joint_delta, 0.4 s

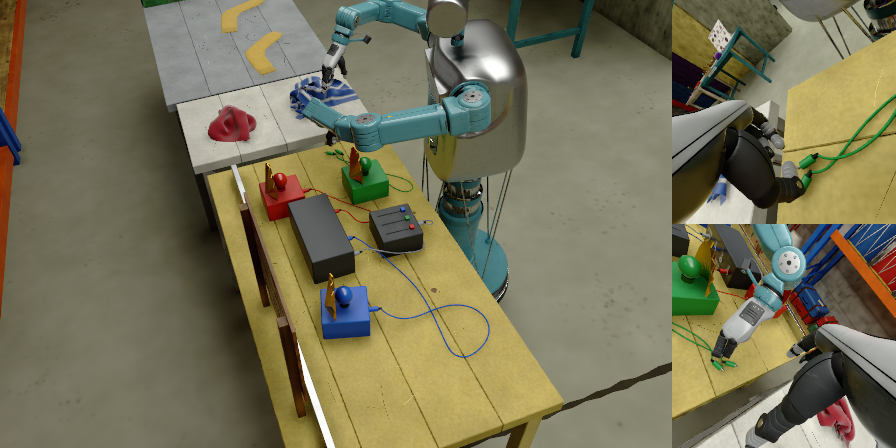R joints 80 63 -59 124 83 -71 14, 452 -203 1032, 0 0 -100, 71 70 0, 71, tips 15 -12 123, 16 105 124, 6 44 74. L joints 90 4 -100 66 124 -61 -85, 458 -74 872, 8 -8 -99, 66 75 0, 11, tips 18 -29 107, 17 -65 108, 6 -43 74. Torso joints 284. Base. Camera 482 1611 2159, 0 -70 -71, -100 5 -6

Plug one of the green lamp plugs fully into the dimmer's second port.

R500500500500500501500499t500500500i500500500m500500500 L462429502393499435416501t500501500i500500500m500500500
